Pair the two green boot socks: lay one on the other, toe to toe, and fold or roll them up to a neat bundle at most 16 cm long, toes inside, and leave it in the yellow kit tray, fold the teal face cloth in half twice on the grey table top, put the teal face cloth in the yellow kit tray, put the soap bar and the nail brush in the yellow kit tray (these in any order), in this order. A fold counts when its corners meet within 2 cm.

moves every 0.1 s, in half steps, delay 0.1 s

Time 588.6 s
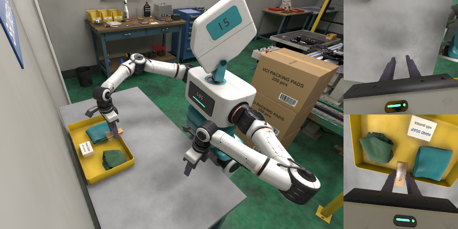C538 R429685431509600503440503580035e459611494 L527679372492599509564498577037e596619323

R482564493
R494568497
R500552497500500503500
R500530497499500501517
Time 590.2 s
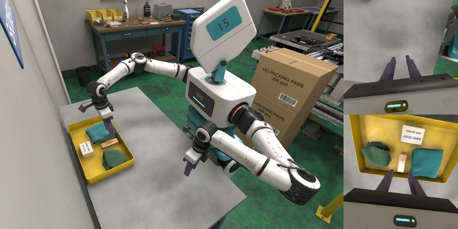C538 R428676431508600502445502583052e460608493 L527679372492599509564498577037e596619323

R576462551
R579464551
R575466547e514472559
R546480530
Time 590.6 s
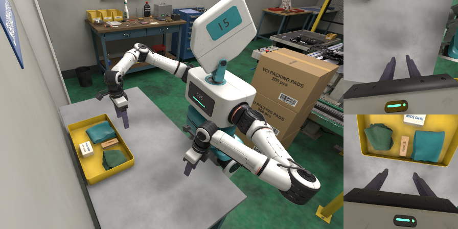C538 R444668442507600502445502583090e461600510 L527679372492599509564498577037e596619323

R515494510
hold
hold
hold
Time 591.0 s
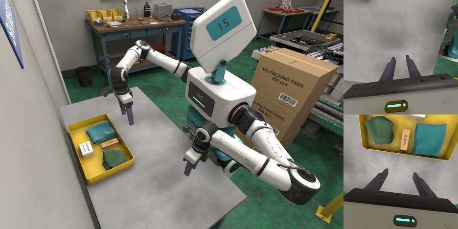C538 R448666444508600502445502583090e462598514 L527679372492599509564498577037e596619323

hold
hold
hold
hold
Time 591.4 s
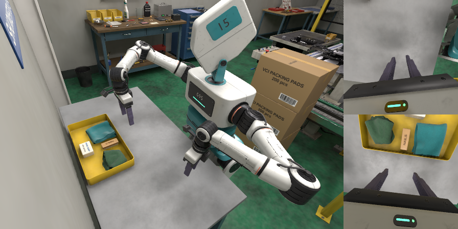C538 R448666444508600502445503583090e462598514 L527679372492599509564498577037e596619323

hold
hold
hold
hold
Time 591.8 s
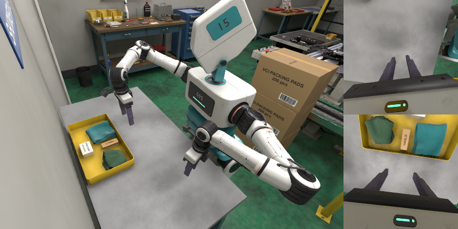C538 R448666444508600502445503583090e462598514 L527679372492599509564498577037e596619323

done
